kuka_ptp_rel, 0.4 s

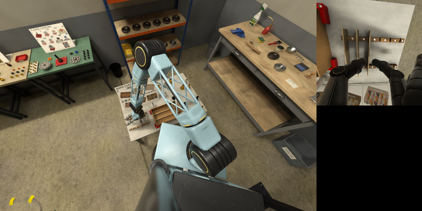R joints -44 67 20 113 -91 14 18, 295 489 89, -5 6 -100, -56 82 8, 14, tips 0 -20 176, 30 125 157, 0 17 178, -30 125 157. Torso joints 807. Base. Head 13 65. Camera 0 218 1136, 42 9 -90, 22 -98 0

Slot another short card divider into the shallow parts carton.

PTP_REL {A1 -0.24, A2 1.12, A3 -0.04, A4 -0.93, A5 -0.88, A6 0.13, A7 0.78}
GRIP(14.3)
